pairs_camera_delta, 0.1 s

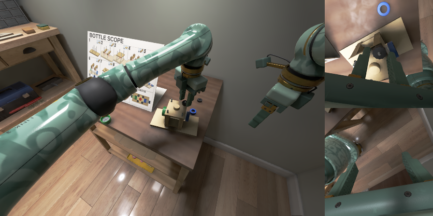R 302 23 375, -1 66 75, 78 -46 42, 82. L 91 -31 481, 0 68 74, 52 63 -58, 32. Base. Head 3 48. Camera 1220, 0 -67 -74

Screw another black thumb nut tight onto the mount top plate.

R: position x=-44 y=-21 z=+19 rotation rx=+0.0 ry=-5.7 rz=-6.3 grip=-26 | L: position x=-25 y=-23 z=-27 rotation rx=+0.5 ry=+0.0 rz=+0.0 | base forward=+0 left=+0 turn_left=+0.0
